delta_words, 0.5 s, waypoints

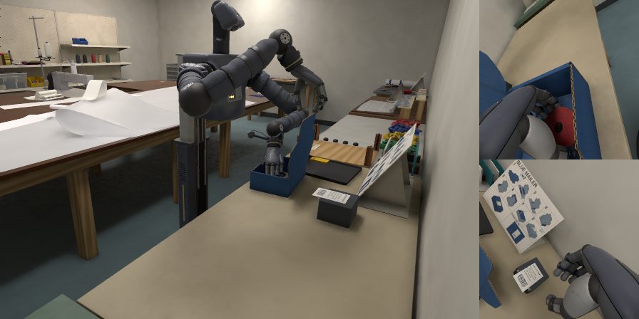R 226 172 998, 0 100 0, 100 0 -9, 31, tips 15 24 124, 21 70 125, 4 70 126, -13 71 121, -28 72 109. L 142 520 1219, 0 100 0, 7 0 100, 63, tips 15 -8 125, 21 -85 125, 4 -87 125, -13 -81 122, -28 -82 109. Base. Camera 1347, 1 34 94, 100 -3 0

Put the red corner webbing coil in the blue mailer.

R right 0 open 1t500500500i500500500m500500500r500500500l500500500 L down 2 tipaway 0 open 11t500506500i500494500m500495500r500494500l500495500 B500500500
